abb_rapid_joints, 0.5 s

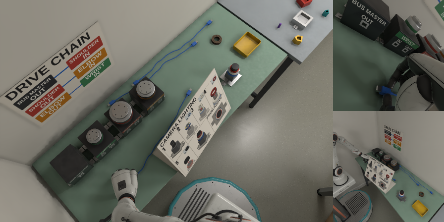R joints -25 16 129 -78 45 100, 533 89 2, -6 -12 -99, 84 -54 1, 4, tips 25 48 153, 26 83 156, 9 64 89, -14 61 79, -31 59 72. Torso joints 509. Base. Camera 325 50 1245, 20 -27 -94, -82 -57 -1
MoveAbsJ [-25.4,16.4,129.0,-78.2,45.2,99.6], vmax, fine, tool0;
g_MoveTo 4.4;
Set_thumb [24.8,47.8,153.4];
Set_index [26.1,82.5,155.9];
Set_middle [9.3,64.4,88.7];
Set_ring [-14.2,61.1,79.2];
Set_little [-31.2,59.3,71.9];
Set_torso [508.9];
Set_base [0.0,0.0,0.0];

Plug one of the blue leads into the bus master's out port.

MoveAbsJ [-31.8,19.6,124.3,-75.6,44.9,96.2], vmax, fine, tool0;
g_MoveTo 0.0;
Set_thumb [25.0,53.0,151.4];
Set_index [27.0,76.9,153.4];
Set_middle [9.4,64.4,88.6];
Set_ring [-14.5,61.5,78.8];
Set_little [-30.6,59.3,71.9];
